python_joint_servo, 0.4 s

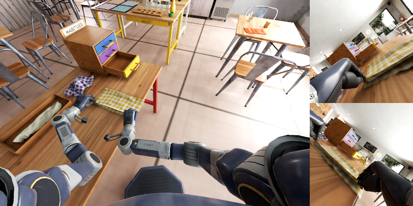R joints -22 24 -59 66 -57 -76 97, 485 113 29, 63 -3 -77, 77 -4 63, 0, tips 15 48 124, 22 53 127, 4 52 127, -12 47 122, -27 49 109. L joints 26 26 17 54 72 -58 -94, 614 364 27, 59 -21 -78, -74 26 -63, 0, tips 12 -49 123, 22 -48 125, 8 -55 129, -13 -47 122, -28 -49 109. Torso joints 592. Base. Head -6 54. Camera 106 -6 663, 58 -6 -81, -10 -100 0
right.servo_j([-0.392, 0.427, -1.026, 1.144, -1.000, -1.323, 1.700])
right.gripper.move(0.000)
right.move_thumb(0.015, 0.048, 0.124)
right.move_index(0.022, 0.053, 0.127)
right.move_middle(0.004, 0.052, 0.127)
right.move_ring(-0.012, 0.047, 0.122)
right.move_little(-0.027, 0.049, 0.109)
left.servo_j([0.456, 0.453, 0.297, 0.951, 1.261, -1.016, -1.635])
left.gripper.move(0.000)
left.move_thumb(0.012, -0.049, 0.123)
left.move_index(0.022, -0.048, 0.125)
left.move_middle(0.008, -0.055, 0.129)
left.move_ring(-0.013, -0.047, 0.122)
left.move_little(-0.028, -0.049, 0.109)
torso.move(0.592)
base.move(0.000, 0.000, 0.000)
head.move(-0.098, 0.949)

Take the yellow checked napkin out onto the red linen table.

right.servo_j([-0.398, 0.424, -1.024, 1.144, -0.995, -1.330, 1.701])
right.move_thumb(0.016, 0.050, 0.121)
right.move_index(0.021, 0.049, 0.124)
right.move_middle(0.004, 0.052, 0.124)
right.move_ring(-0.012, 0.055, 0.122)
right.move_little(-0.027, 0.055, 0.109)
left.servo_j([0.464, 0.449, 0.300, 0.955, 1.263, -1.023, -1.641])
left.move_thumb(0.016, -0.050, 0.121)
left.move_index(0.021, -0.049, 0.124)
left.move_middle(0.005, -0.051, 0.124)
left.move_ring(-0.013, -0.055, 0.122)
left.move_little(-0.028, -0.055, 0.109)
